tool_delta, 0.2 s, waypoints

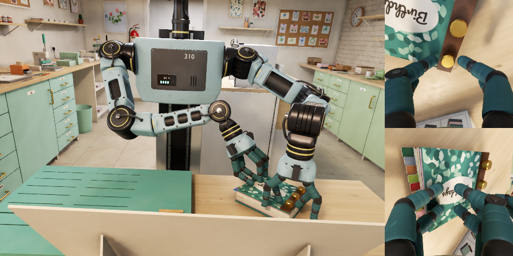R 205 382 673, 51 76 -39, 61 -64 -46, 14, tips 19 -15 131, 19 15 131, -19 15 131, -19 -15 131. L 256 384 548, 0 100 -1, 91 0 -41, 27, tips 18 20 131, 19 -24 131, -19 -56 131, -19 56 131. Base. Camera 441, 1 33 94, 100 -4 0

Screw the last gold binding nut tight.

R498493509501500500514t501486503i500500500m500499500r500480504 L500504501500500482500t500500500i500499500m500500500r500500500 B500500500
